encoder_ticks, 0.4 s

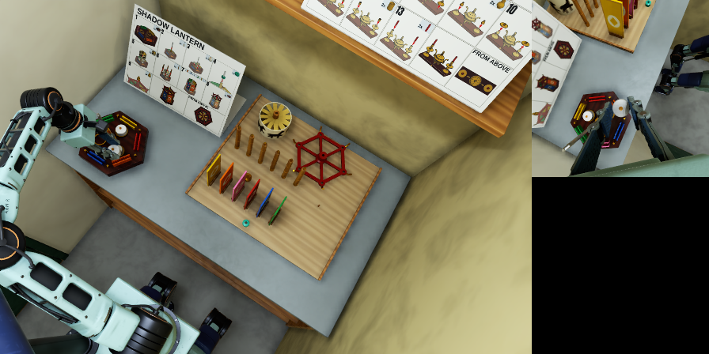R joints -95 54 -66 81 30 74 85, 383 407 205, 19 -26 -95, -79 -61 1, 34. Torso joints 375. Base. Camera 153 -121 1321, 34 8 -93, 52 -84 12
964,2659,1302,2975,2385,2888,3010,34,375,0,0,2048

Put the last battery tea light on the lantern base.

1041,2773,1371,2735,2418,2960,3083,24,375,0,0,2048
